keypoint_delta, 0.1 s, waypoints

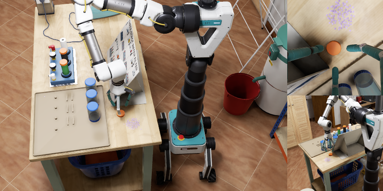R -110 1488 1102, 0 100 0, -87 0 -49, 57, tips 0 -35 199, 30 18 199, -30 18 199. Base. Camera 2414, 1 78 62, 100 -1 0

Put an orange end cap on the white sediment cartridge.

R503517501495500497503500501i500500500m500500500 B500500500
